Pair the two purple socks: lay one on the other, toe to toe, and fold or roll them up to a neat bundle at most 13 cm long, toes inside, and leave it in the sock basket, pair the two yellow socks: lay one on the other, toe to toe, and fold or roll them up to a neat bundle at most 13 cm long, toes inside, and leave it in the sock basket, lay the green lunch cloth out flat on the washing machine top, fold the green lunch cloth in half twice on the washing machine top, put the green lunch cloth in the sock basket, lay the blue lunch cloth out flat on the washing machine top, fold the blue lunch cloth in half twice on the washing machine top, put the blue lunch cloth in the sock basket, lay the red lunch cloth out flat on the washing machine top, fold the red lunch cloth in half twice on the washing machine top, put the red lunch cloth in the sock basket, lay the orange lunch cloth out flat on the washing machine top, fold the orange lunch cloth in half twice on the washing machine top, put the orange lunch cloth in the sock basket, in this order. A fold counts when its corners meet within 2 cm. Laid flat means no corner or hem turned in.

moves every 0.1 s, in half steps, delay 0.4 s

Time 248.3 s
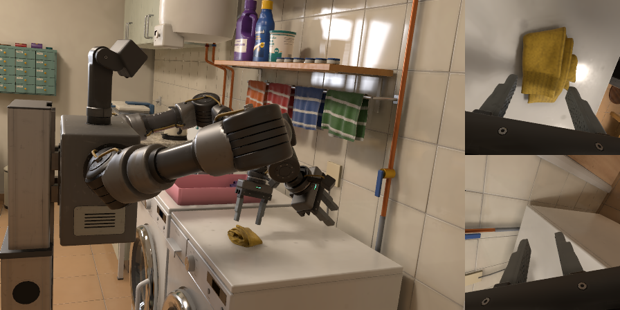C511 R570584521569564534472566430035e513526438 L522620599486597479409479464068e481537647

L500514500
L500508500
hold
hold
hold
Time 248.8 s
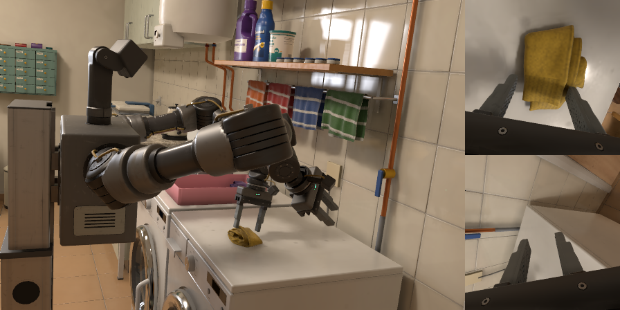C511 R570584521569564534472566430035e513527438 L522625599486597480409479464068e483540647

L498500500500500500491
L496500500500500500483
L494498498
L494498498500500500487
L492498498
L490498496500500500490
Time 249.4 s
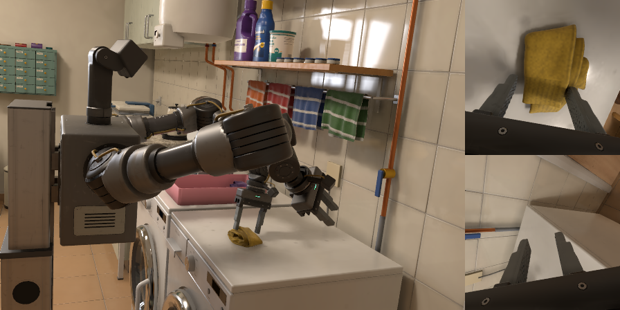C511 R570584521569564534472566430035e513527438 L522626599486597480409479464056e483540647

L488496496500500500490
L486496496500500500490
L486496496500500500490
L488498494500500500490
L488498494
